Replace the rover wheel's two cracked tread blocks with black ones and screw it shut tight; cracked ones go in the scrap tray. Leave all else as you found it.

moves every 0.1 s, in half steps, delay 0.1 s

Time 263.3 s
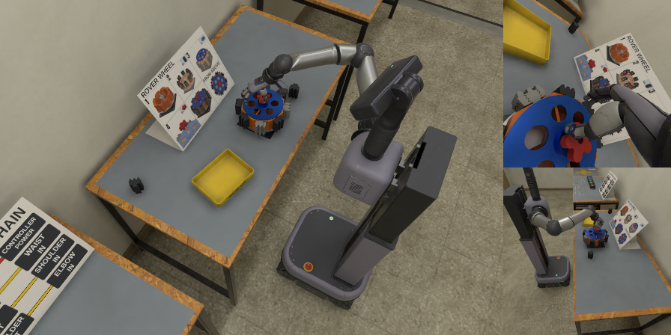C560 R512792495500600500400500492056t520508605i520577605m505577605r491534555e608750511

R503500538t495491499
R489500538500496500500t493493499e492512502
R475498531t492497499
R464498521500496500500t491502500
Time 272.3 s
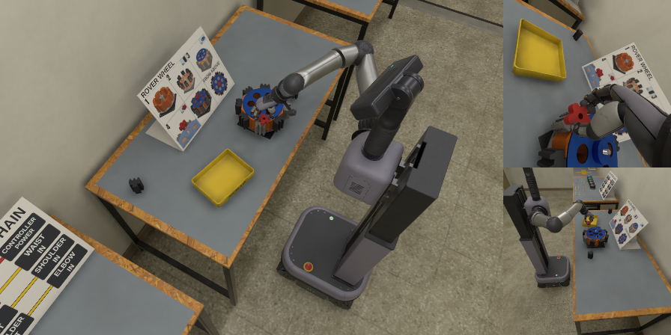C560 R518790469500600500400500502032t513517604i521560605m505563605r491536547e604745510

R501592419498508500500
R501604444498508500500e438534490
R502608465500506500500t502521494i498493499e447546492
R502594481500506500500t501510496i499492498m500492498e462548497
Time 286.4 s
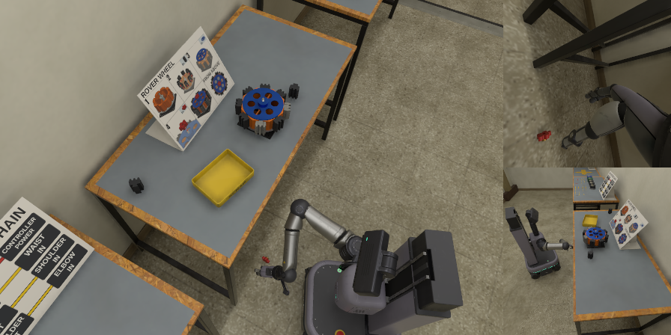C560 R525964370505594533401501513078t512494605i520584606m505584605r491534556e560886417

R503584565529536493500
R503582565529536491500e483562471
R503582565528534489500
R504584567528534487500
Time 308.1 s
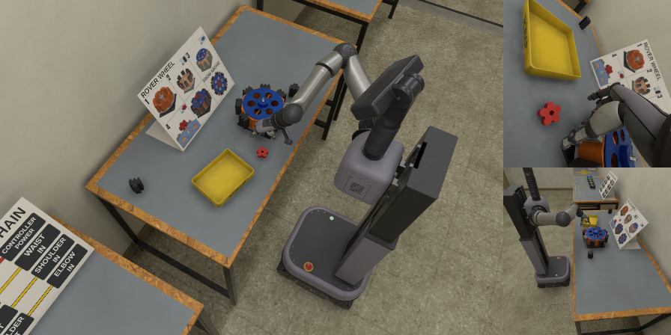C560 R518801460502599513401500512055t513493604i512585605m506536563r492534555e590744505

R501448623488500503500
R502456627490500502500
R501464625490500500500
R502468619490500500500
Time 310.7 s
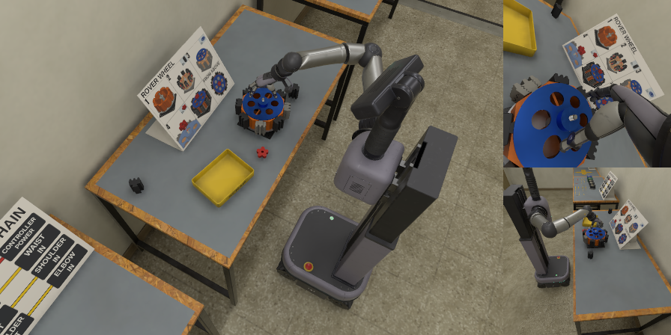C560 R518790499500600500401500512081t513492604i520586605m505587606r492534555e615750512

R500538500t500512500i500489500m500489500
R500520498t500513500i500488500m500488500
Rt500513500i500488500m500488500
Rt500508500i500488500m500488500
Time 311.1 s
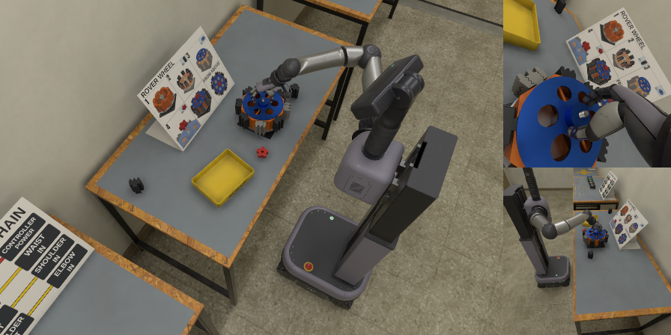C560 R518798500500600500401500512047t513511605i520569606m505572606r492534555e615752512

Rt500497500i500488500m500487500
Rt500500499i500499499m500498499
Rt501514498i499497499m500497498r500500499
Rt502528494i499494498m500495497r500500497
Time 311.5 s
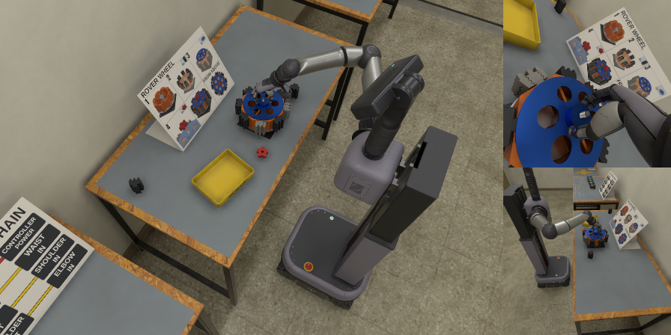C560 R518798500500600500401500512039t513510605i521561606m505561606r492534555e615752512

Rt503532491i498488497m500490496
Rt502529492i498486497m500487496
Rt502529491i498484496m500485495r500500498
Rr500500498
R500500498r500500498
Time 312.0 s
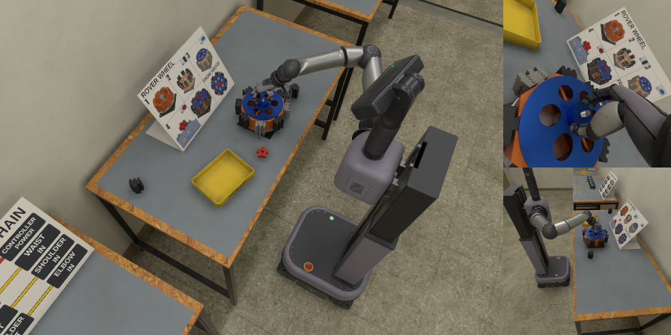C560 R518798500500600500401500512036t513515605i520563605m505563605r492534551e615752512

hold
Rr500500498
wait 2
R500482498r500501498
R500464498
R497446497
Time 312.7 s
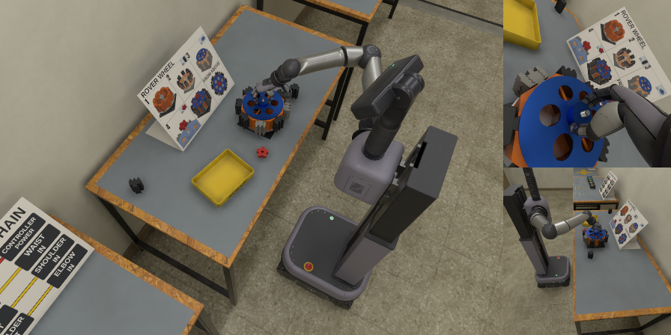C560 R519797500501600500401501512036t513515604i520563605m505563605r492535548e615752512

R500436500
R509428510m499486496r500501499
R523426525500498500500
R546446553500496500500
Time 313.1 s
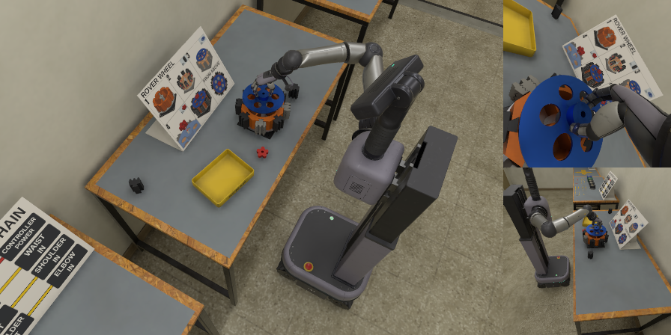C560 R519787501500600500401500511036t513515604i520563605m505564605r492535547e615749512

R568474576500494500500
R580504594500494500500
R583524597500494500500
R581532598500494500500
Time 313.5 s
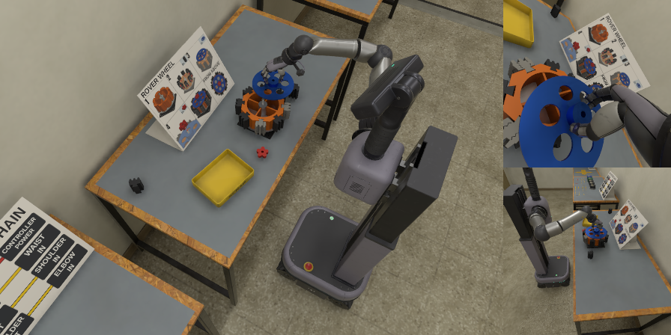C560 R530783514500600500400500508036t513515604i520563605m504563605r492536546e625752511

R581536596500494500500
R583536595502494500500
R583536595502494500500
R583536595502492500500
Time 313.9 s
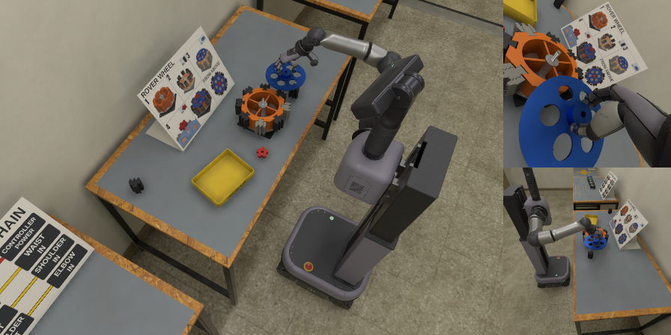C560 R545790532500600500400500504036t513515604i520563605m504563605r492536546e636758510

R581536596
R581538598500494500500
R581540596500494498500
R578548592500494498500
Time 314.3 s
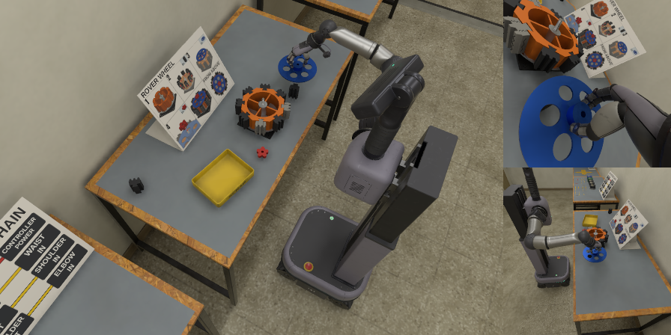C560 R559797549500600500400500501036t513515604i520563605m504563605r492536546e641762508

R572560585502494500500
R561580572502494500500
R548594554502494500500
R531590534502494500500
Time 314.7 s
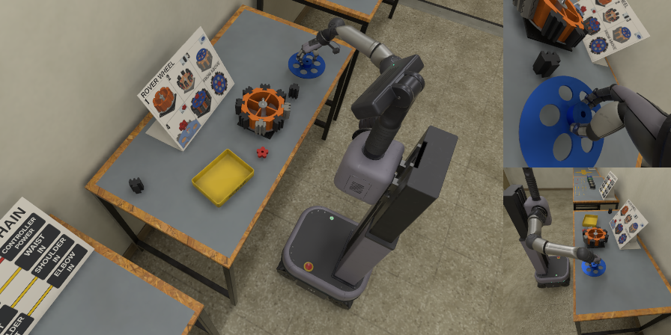C560 R571809564500600499400500497036t513515604i520563605m504563605r492536546e639763509

R516576517
R505554505
R502536500
R500518498
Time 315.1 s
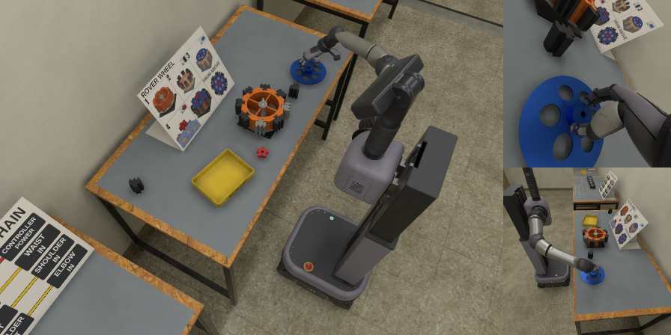C560 R574822567500600500400500494036t513515604i520563605m504563605r492536546e636763510

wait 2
R500500498
hold
Rt501522495i499488498m500489497
Rt500508499i500496499m500496499
Rt500499500i500501500m500501500
R500498498t500498500i500502500m500502500
Rt500497500i500503500m500503500
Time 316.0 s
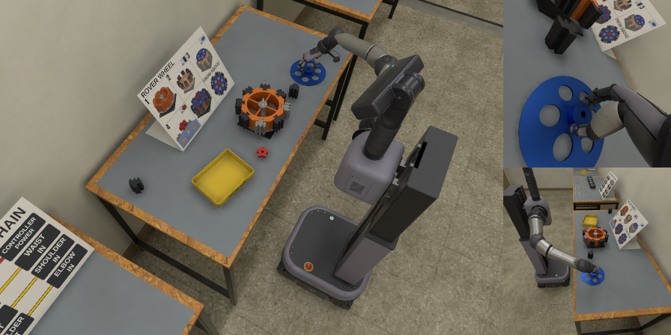C560 R574823567500600500400500495039t513513605i520564605m504565605r492536546e635764510

R500498498t500497500i500504500m500504500
Rt500489500i500511500m500511500r500499504
Rr500498506
Rt500493500m501506500r500498507
R500494498t500497500i499504500m501503500
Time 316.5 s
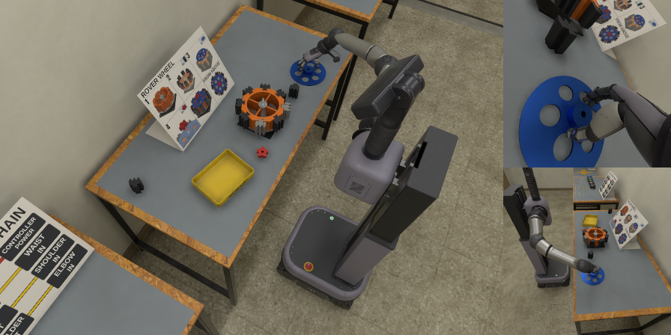C560 R574823567500600500400500495058t512504605i521574605m504575605r492535550e635764510

R500480498t500491500i499508501m501510500r500500503
R499458496m500509500
R493434487i500506499
R486418475500502500500r500500501
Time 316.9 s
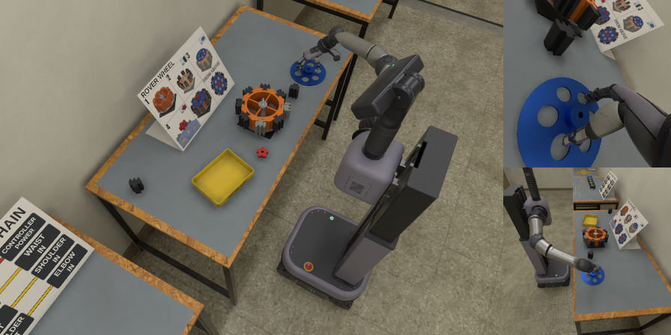C560 R574821567500600500400500495076t512495605i520583606m505584606r492534555e636763510

R470416452500504500500
R455422426500506500500
R443436407
R436448396500504500500
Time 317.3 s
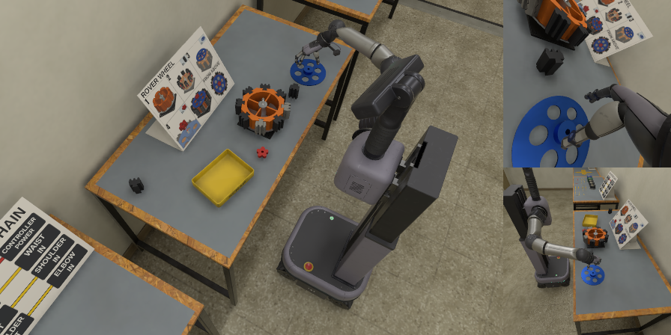C560 R569807560500600500400500496078t512493604i520582606m505585605r492534556e641763508

R431458393500504500500
R431464391500506500500
R431466391500506500500
R430468389498506500500
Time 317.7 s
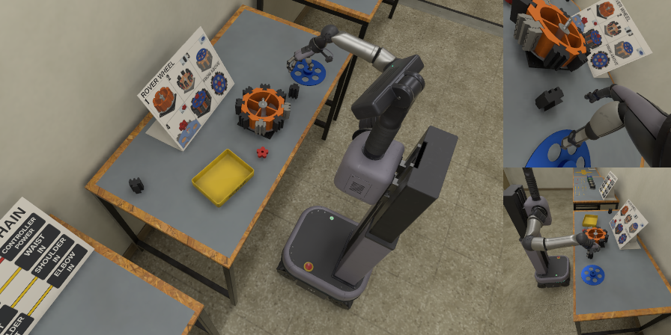C560 R558799542500600501400500499078t512493604i520582606m505585605r492534556e644764507

R430468389498506500500
R430468389
R432466389500504500500
R432466389500504500500
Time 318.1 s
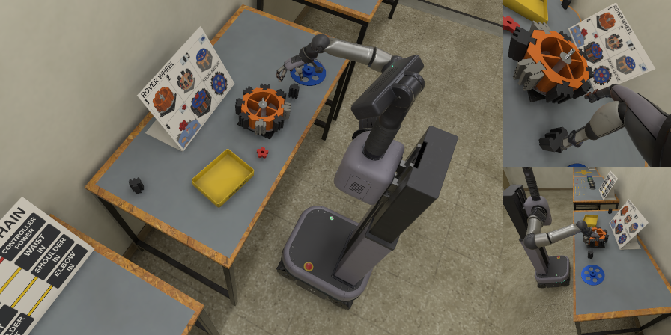C560 R546794523500600500400500503078t512493604i520582606m505585605r492534556e640761508

R432468389500506500500
R430468389498506500500e433456512
R430468389499506502500
R430470389
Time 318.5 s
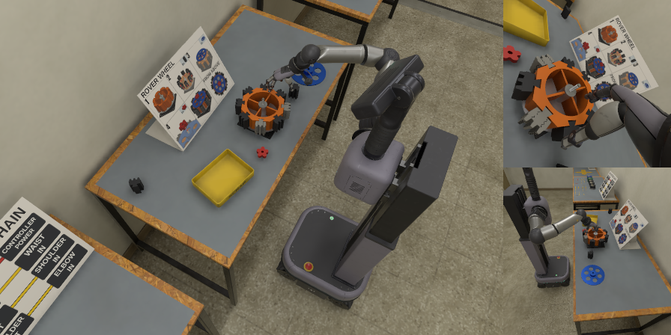C560 R534788504501600501400501506078t512493604i520582606m505585605r492534556e631754511

R430478389500504500500
R433494393500504500500
R442528405500506500500
R453558425e426492493
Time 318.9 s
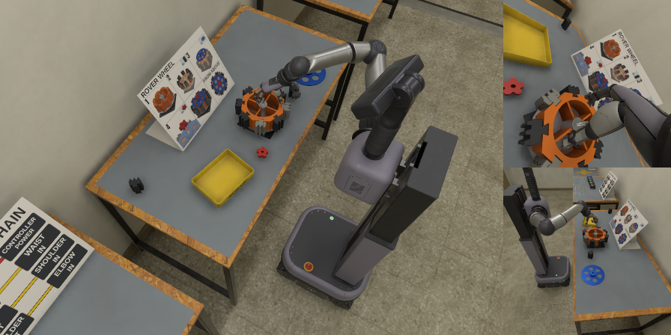C560 R522784485501600500400501509078t512493604i520582606m505585605r492534556e615744510

R472570451499504502500
R486560475
R495538489
R499518496500502500500
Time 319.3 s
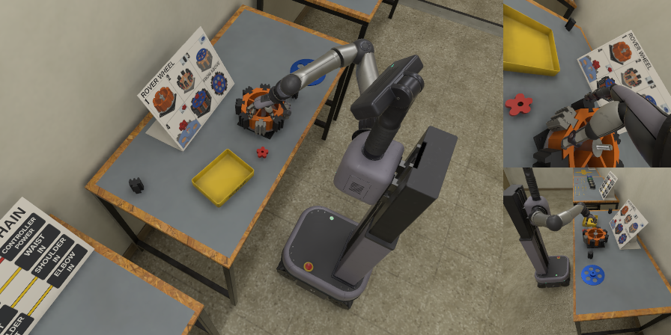C560 R516794475500600500401500511078t512493604i520582606m505585605r492534556e605744509

hold
hold
hold
hold
Rt500499500i499504499m500495500
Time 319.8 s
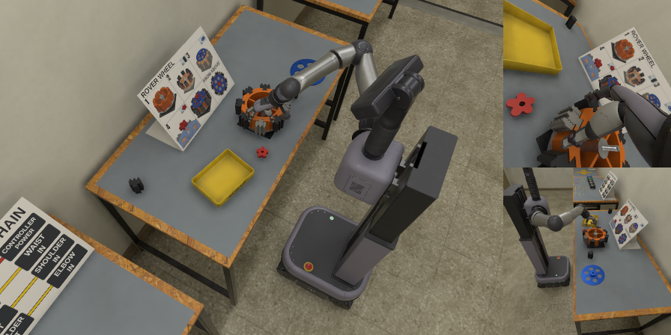C560 R516797475500600500401500512078t512493604i520582606m505585605r492534556e604744509

Rt500498499i497505498m499476494
Rt500497499i495506498m499457477
Ri494504498m500461463
Ri496504498m501478468
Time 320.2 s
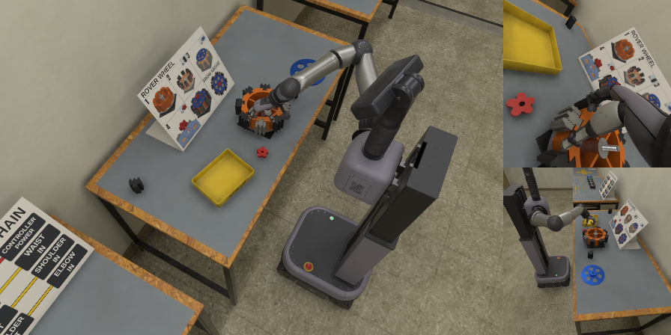C560 R516797475500600500401500512064t512491604i516586605m504550591r492534556e604744509

Ri498502499m501493483
Rt500499500m500498494
Rm500499495
hold
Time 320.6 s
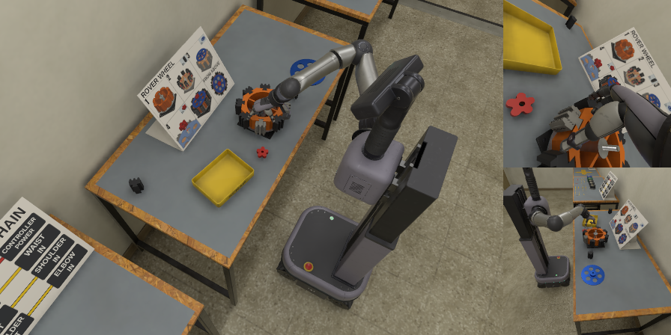C560 R516797475500600500401500512061t512490603i513589604m505537566r492534556e604744509

R500502498t500504501i500491502
R500524498t500511501i500483502
R500544500t500514501i500485501
R501548498t500513500i500489500
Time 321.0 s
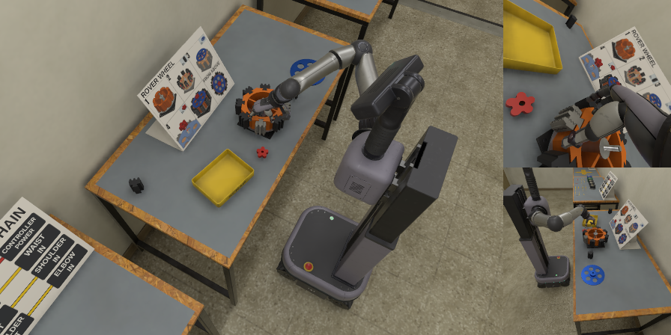C560 R516799475500600500401500512047t513497605i513577606m505536563r492534556e604744510

R500534498t500511500i500490500
R501518498t500512500i500489500
Rt500512500i500489500
Rt500510500i500487500
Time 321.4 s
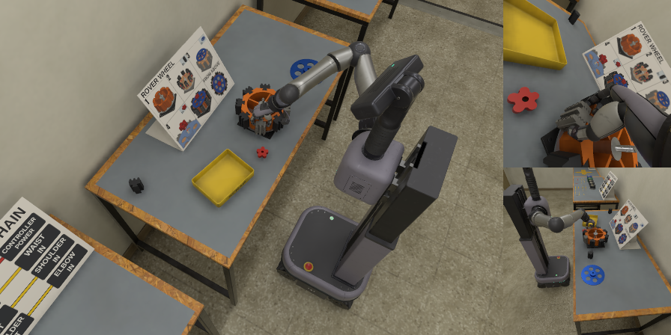C560 R516805475500600500401500512026t512511605i513564606m505536563r492534556e603746510

R500500498t500502500i500495499
Rt501510498i502487496m500500498r500500498
Rt502518496i503479494m500500497
Rt502521496i503479494r500500497
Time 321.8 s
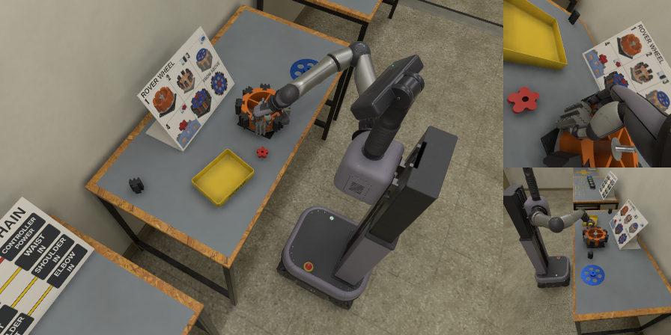C560 R516805475500600500401500512025t512512605i513562605m505536561r492534555e603747510

Rt502522495i503477494m500500497
Rm500500497r500500498
Rr500500498
Rm500500497r500500498
hold
Rm500500497r500500498
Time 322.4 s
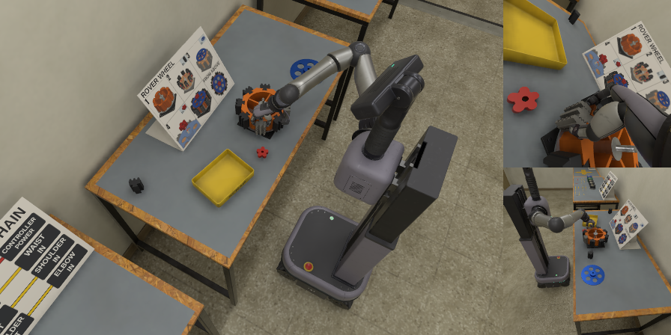C560 R516805475500600500401500512024t512513604i513562605m505536557r492534551e603747510

hold
hold
R501482498m500501499r500501498
R501462498
R501440496
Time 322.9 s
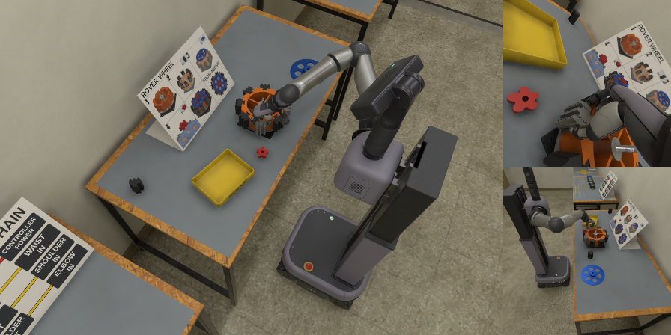C560 R516805475500600500401500512024t512513604i513562605m505537554r492534549e603746510

R501432496
R499428494t503521495r500501499e505480495
R493432487500496500500
R472454461500486500500
